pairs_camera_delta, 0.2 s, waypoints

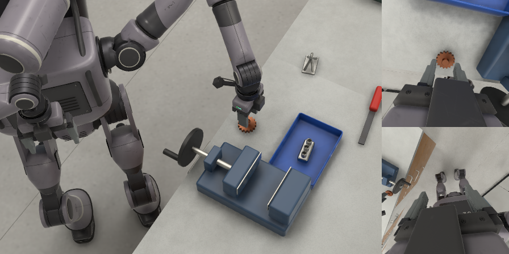R -326 35 1387, 9 52 85, -97 23 -4, 94. L 168 -32 1715, 9 52 85, -54 74 -40, 45. Camera 1507, -9 -52 -85

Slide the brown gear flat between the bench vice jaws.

R: position x=+0 y=+0 z=+0 | L: position x=+1 y=+10 z=+19 rotation rx=-0.1 ry=+0.1 rz=+0.0
